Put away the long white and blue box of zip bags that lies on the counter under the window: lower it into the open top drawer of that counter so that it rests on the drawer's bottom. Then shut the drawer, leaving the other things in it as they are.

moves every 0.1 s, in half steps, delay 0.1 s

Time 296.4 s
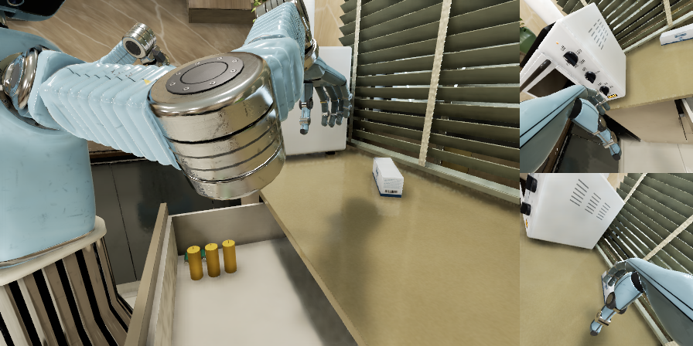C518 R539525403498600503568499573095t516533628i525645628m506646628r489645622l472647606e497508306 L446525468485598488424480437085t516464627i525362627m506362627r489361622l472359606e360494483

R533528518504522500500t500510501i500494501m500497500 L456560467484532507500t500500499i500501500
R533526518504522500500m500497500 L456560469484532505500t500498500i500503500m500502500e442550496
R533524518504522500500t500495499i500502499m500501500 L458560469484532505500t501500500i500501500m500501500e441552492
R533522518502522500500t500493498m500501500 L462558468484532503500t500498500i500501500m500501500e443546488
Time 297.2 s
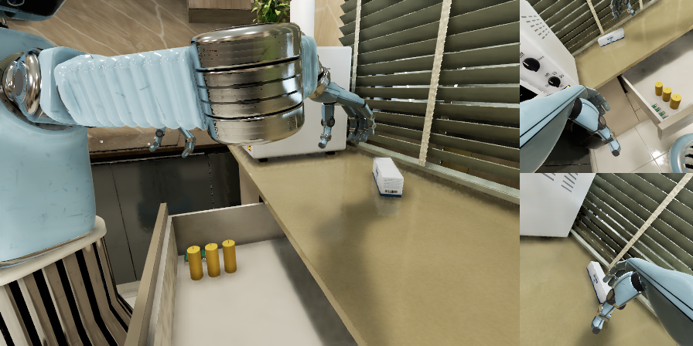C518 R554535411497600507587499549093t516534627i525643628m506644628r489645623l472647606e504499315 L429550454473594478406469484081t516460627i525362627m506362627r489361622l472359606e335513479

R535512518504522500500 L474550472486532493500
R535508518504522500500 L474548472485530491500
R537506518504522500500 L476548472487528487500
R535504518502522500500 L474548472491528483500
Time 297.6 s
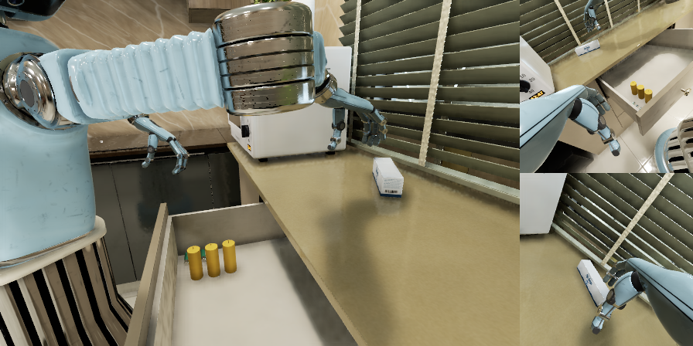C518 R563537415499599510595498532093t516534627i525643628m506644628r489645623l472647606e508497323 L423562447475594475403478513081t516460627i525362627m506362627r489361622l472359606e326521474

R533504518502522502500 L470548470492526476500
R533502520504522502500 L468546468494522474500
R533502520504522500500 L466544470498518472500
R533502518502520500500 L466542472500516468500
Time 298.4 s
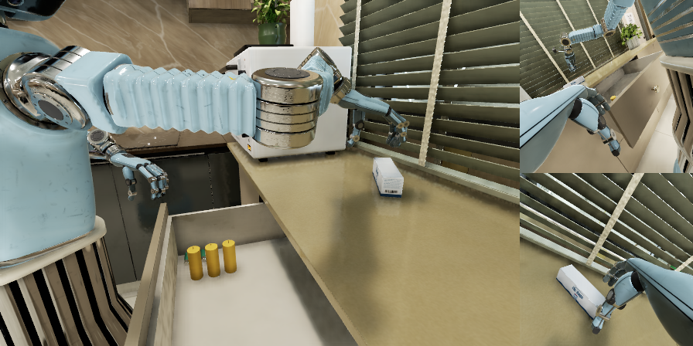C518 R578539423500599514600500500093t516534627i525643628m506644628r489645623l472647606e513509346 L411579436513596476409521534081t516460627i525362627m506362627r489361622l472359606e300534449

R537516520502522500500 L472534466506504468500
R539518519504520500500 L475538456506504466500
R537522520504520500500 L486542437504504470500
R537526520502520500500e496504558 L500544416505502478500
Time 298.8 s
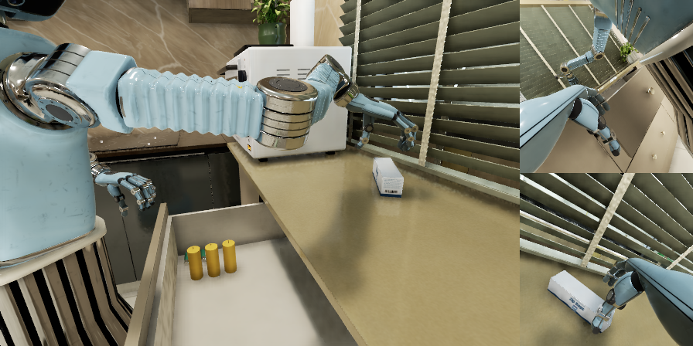C518 R587543428501599516599502484093t516534627i525643628m506644628r489645623l472647606e513512360 L407587426537590478418543538081t516460627i525362627m506362627r489361622l472359606e293545429

R533528518502516498500e497494550 L512540409503502488500
R529524514502512498500e497490540 L518532411
R523520511502510498500e496492534 L519522427
R517520509502508500500e496496528 L515514447500500500500
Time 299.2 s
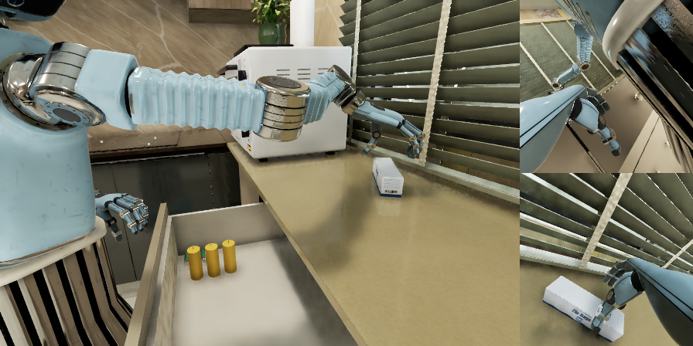C518 R593548431502599517597502474093t516534627i525643628m506644628r489645623l472647606e512510370 L410594407542589480420547539081t516460627i525362627m506362627r489361622l472359606e294551417

R512512505502506500500e497498518 L508506469
Re498500506 L501502488
hold
hold
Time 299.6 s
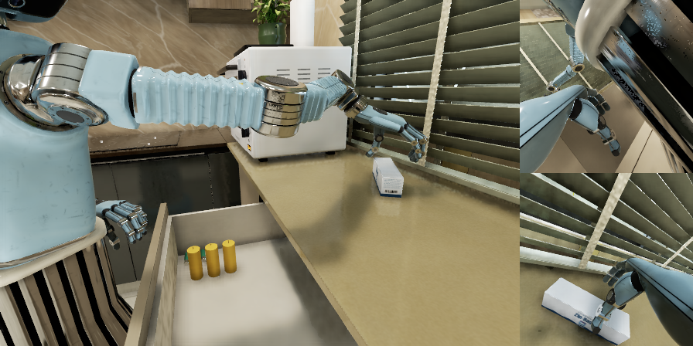C518 R595550432503598518596502472093t516534627i525643628m506644628r489645623l472647606e512510372 L411595403542588480421547539081t516460627i525362627m506362627r489361622l472359606e294552415

R500506500
R500522502
R498542504e498506502 L500500500
R498556506e498508504
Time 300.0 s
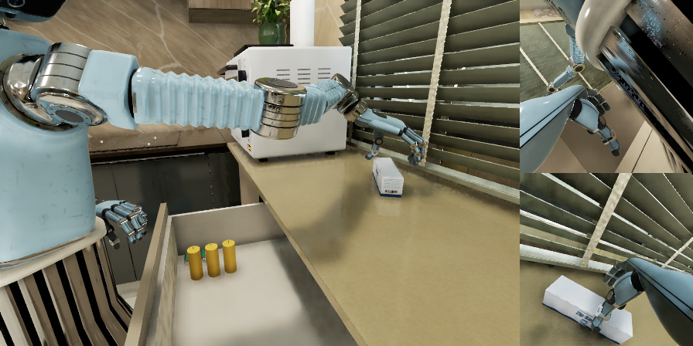C518 R595557432503598517596502472093t516534627i525643628m506644628r489645623l472647606e512511373 L411595403542588480421547539081t516460627i525362627m506362627r489361622l472359606e294552415

R498560506500498498500e497510508
R498554504e495514508
R498538502e495514508
R498520502e498510506
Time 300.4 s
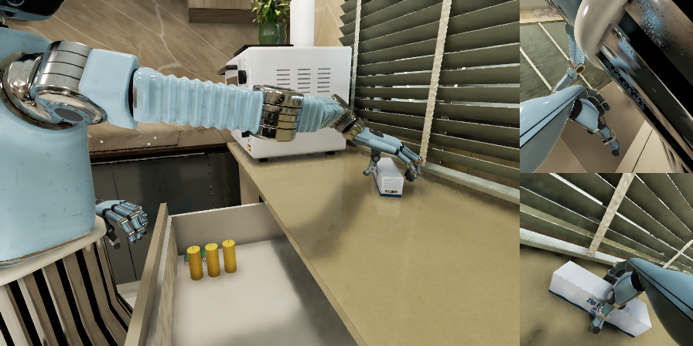C518 R595567433503598517596502473093t516534627i525643628m506644628r489645623l472647606e511514374 L411595403542588480421547539081t516460627i525362627m506362627r489361622l472359606e295552415

R500504500
hold
R500498500
hold
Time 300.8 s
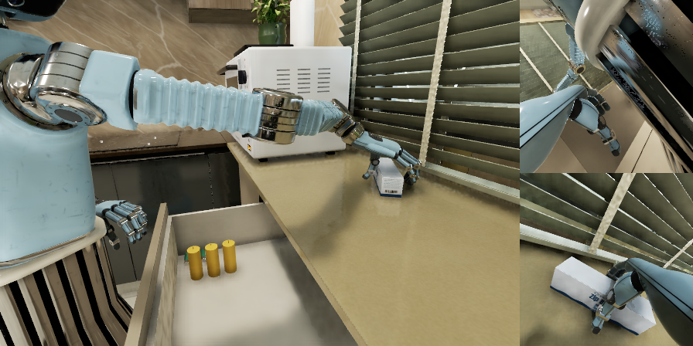C518 R595567433504598517596501473093t516534627i525643628m506644628r489645623l472647606e511514375 L411595403542588480421547539081t516460627i525362627m506362627r489361622l472359606e295552415

Rt500505501i500495500m500496500r500495500l500495500
hold
Rm500496500r500495500l500495500
Rt500504500i500495500m500496500r500495500l500496500
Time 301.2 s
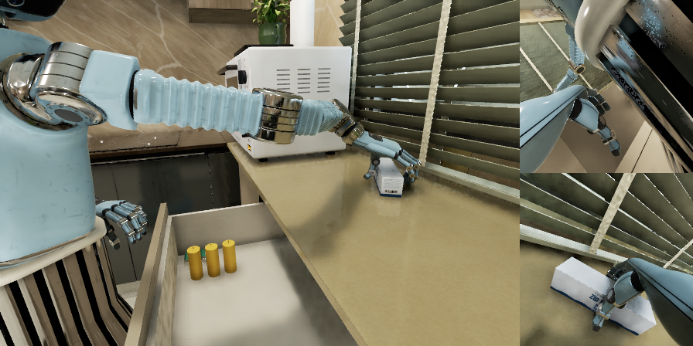C518 R595567433504598517596501473084t516539627i525639628m506640628r489639622l472641606e511514375 L411595403542588480421547539081t516460627i525362627m506362627r489361622l472359606e295552415

Rt500504500m500496500r500495500l500495500
Rt500504500i500495500m500495500r500495500l500496500
Rt500505500i500495500m500495500r500495500l500496500
Rt500499500i500495500m500495500r500495500l500496500
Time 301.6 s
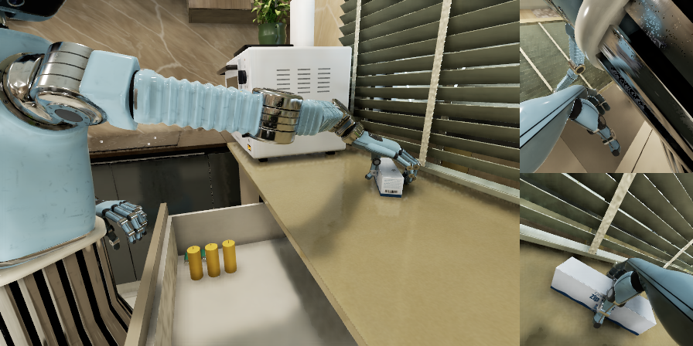C518 R595567433504598517596501473072t516544628i525632627m506634628r489633622l473635607e511514375 L411595403542588480421547539081t516460627i525362627m506362627r489361622l472359606e295552415

Rt500498500i500495500m500495500r500495500l500496500
Ri500495500m500495500r500495500l500496499
Ri500495500m500495500r500495500l500496500
Ri500495500m500495500r500495500l500496500
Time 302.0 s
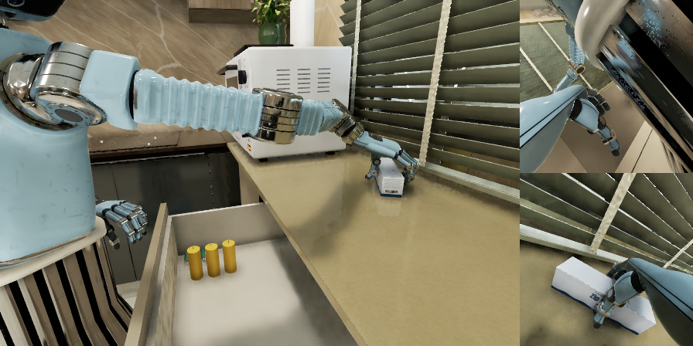C518 R595567433504598517596501473069t516541628i525626627m506628628r489626622l473630606e511514375 L411595403542588480421547539081t516460627i525362627m506362627r489361622l472359606e295552415

Ri500495500m500495500r500495500l500495500
Ri500495500m500495500r500495500l500495500
Ri500495500m500495500r500495500l500495500
Ri500495500m500495500r500495500l500495500
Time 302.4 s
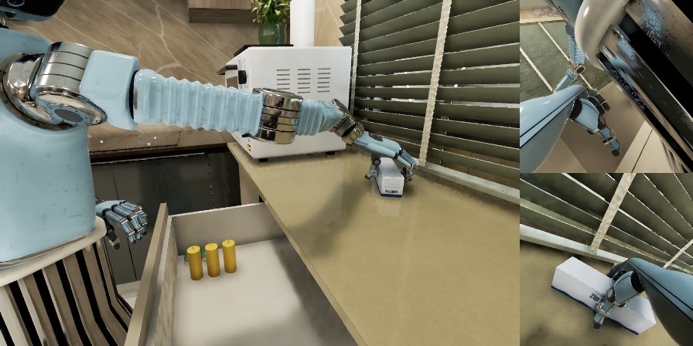C518 R595567433504598517596501473064t516541628i525621627m506622628r489621622l472625606e511514375 L411595403542588480421547539081t516460627i525362627m506362627r489361622l472359606e295552415

Ri500501500m500495500r500495500l500495500
Rm500495500r500495500l500495500
Ri500499500m500500499r499500500l500496500
Rt500505501i500495500m500500499r500499500
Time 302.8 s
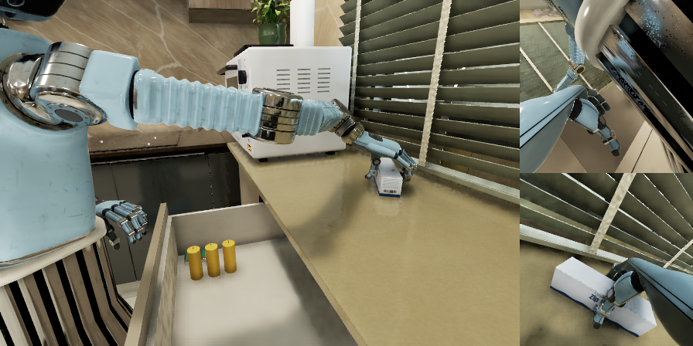C518 R595567433504598517596501473062t516541627i525621627m506618628r489617622l472618606e511514375 L411595403542588480421547539081t516460627i525362627m506362627r489361622l472359606e295552415

Rt500509501i500492499m500498499r500499500
Rt500512501i499492499m500496500
R500496498r500498500
R498476498t500509500i499490499m500494499r500497500l500499500
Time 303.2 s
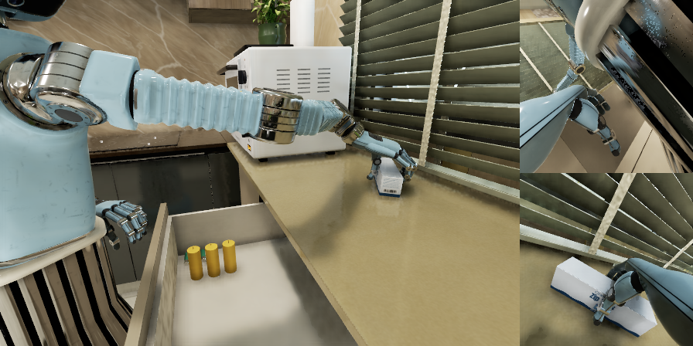C518 R595567433504598517596501473054t516547628i524618627m506618627r489618623l472618606e511514374 L411595403542588480421547539081t516460627i525362627m506362627r489361622l472359606e295552415

R494454496498502500500t500509500i500489499m500493499
R473438488498508500500
R448438477498514500500r500497499
R429454463498518500500
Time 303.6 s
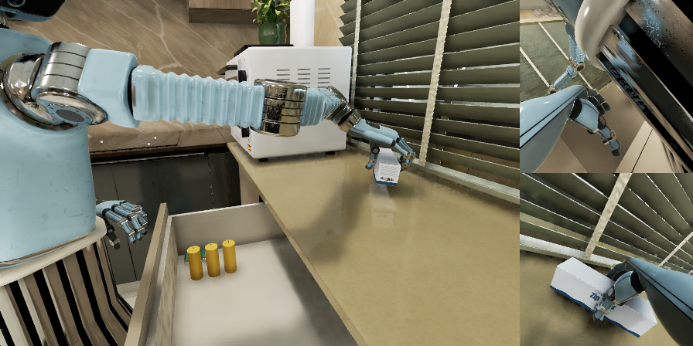C518 R589555431505599516594500467052t517548628i525617628m506617628r489617623l472617606e513509369 L411595403542588479421547539081t516460627i525362627m506362627r489361622l472359606e295552415

R417472453498522500500
R411482452498524502500
R409488454498524502500e506470468
R411490456498524500500e505456478
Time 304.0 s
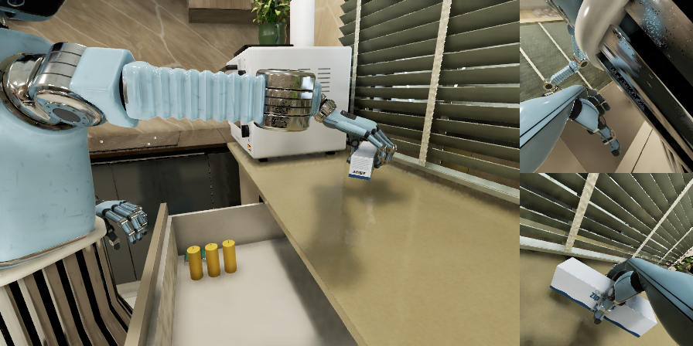C518 R570551421509599515587499451052t517548628i525617628m506617628r489617622l472617606e514505359 L411595403542588479421547539081t516460627i525362627m506362627r489361622l472359606e295553416

R417490457498522502500e503456486
R436492466498518502500e501464492
R456496477496512502500e500476502
R479496489e498486506
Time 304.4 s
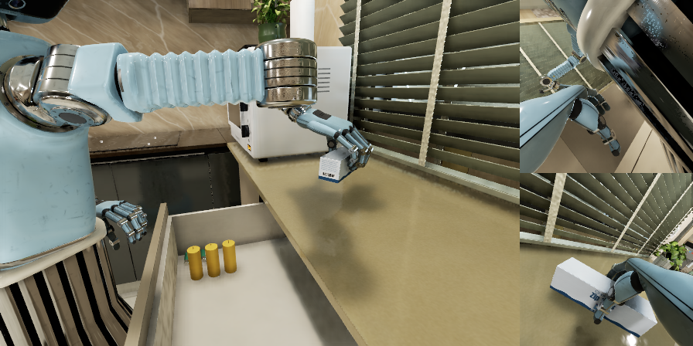C518 R556549414512599512580498440052t517548628i525617628m506617628r489617622l472617606e515497357 L411595403542588479420547539081t516460627i525362627m506362627r489361622l472359606e294553416

R494500496498504504500 Le502496502
R498500500500502502500
hold
R500496500
